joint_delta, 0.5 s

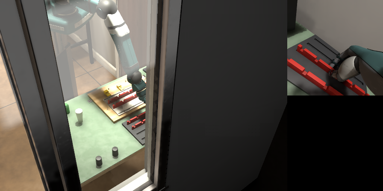R joints 19 79 78 -14 13, 668 -186 16, 7 12 -99, 87 -49 0, 4, tips 15 37 124, 24 56 125, 7 56 125. Torso joints 838. Base. Camera 1104 -1374 1257, -29 69 -66, 92 39 1

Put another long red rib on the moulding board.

R500433559508500497t501510497i499495498m499495498 B500500500
